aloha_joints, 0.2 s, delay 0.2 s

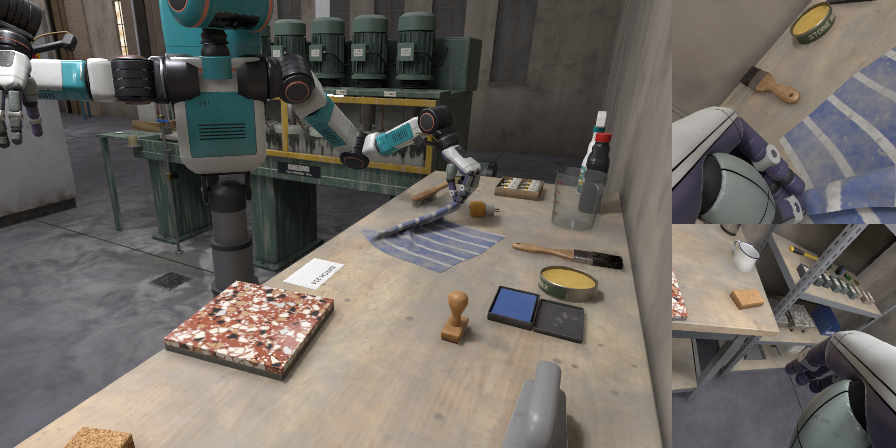R joints 100 92 -73 135 -97 81 -136, 379 -330 299, 0 0 -100, 100 0 0, 93, tips 15 -10 122, 21 103 119, 4 105 123, -13 105 119, -28 101 98. L joints -32 36 60 118 50 -80 6, 256 591 78, -1 0 -100, -87 -49 1, 0, tips 16 -39 123, 24 -50 120, 7 -51 125, -8 -31 78, -18 -32 70. Torso joints 475. Camera 1238 -27 411, -90 25 -34, 27 96 0
[-0.565, 0.637, 1.044, 2.056, 0.878, -1.391, 0.112, 0.00, 0.016, -0.039, 0.123, 0.024, -0.050, 0.120, 0.007, -0.051, 0.125, -0.008, -0.031, 0.078, -0.018, -0.032, 0.070, 1.750, 1.602, -1.270, 2.354, -1.699, 1.422, -2.377, 1.00, 0.015, -0.010, 0.122, 0.021, 0.103, 0.119, 0.004, 0.105, 0.123, -0.013, 0.105, 0.119, -0.028, 0.101, 0.098, 0.475]

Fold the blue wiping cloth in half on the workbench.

[-0.422, 0.765, 0.863, 1.814, 0.840, -1.271, 0.091, 0.00, 0.017, -0.058, 0.115, 0.022, -0.045, 0.118, 0.005, -0.040, 0.118, -0.008, -0.030, 0.073, -0.016, -0.031, 0.065, 1.750, 1.601, -1.270, 2.354, -1.699, 1.423, -2.377, 1.00, 0.015, -0.010, 0.122, 0.021, 0.103, 0.119, 0.004, 0.105, 0.123, -0.013, 0.105, 0.119, -0.028, 0.101, 0.098, 0.475]
